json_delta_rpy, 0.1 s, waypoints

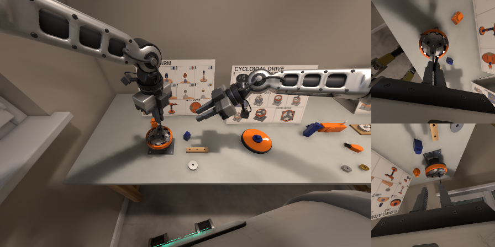R 421 -150 207, 20 74 -64, -97 26 0, 28. L 434 -3 210, 0 0 -100, 65 -76 0, 5. Base. Head -14 49. Camera 116 -19 530, 64 -16 -75, -25 -97 0

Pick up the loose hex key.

{"right": {"position": {"x": 0.5, "y": -0.2, "z": 0.1}, "rotation": {"roll": -0.7, "pitch": 0.1, "yaw": 0.3}}, "left": {"position": {"x": -0.5, "y": -0.4, "z": -7.5}, "rotation": {"roll": -0.1, "pitch": 0.1, "yaw": -0.8}, "grip": 0.00}, "base": {"forward": 0.3, "left": -0.2, "turn_left": 0.0}, "head": {"pan": 0.4, "tilt": 0.0}}
